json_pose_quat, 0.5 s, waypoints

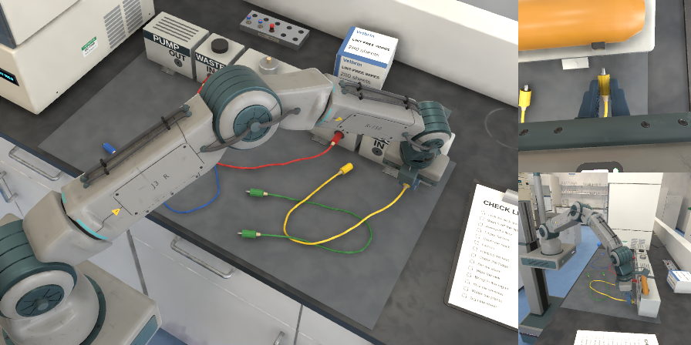R 661 -386 864, 24 0 -97, 1 -100 0, 13. Base. Camera -118 -475 1804, 53 30 -79, 52 -85 3
{"arm": {"position": [0.661, -0.386, 0.864], "rotation": [0.001, -0.992, -0.004, -0.123], "gripper": 0.013}, "base": [0.000, 0.000, 0.000]}

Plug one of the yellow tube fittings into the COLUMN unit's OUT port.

{"arm": {"position": [0.679, -0.389, 0.864], "gripper": 0.000}}
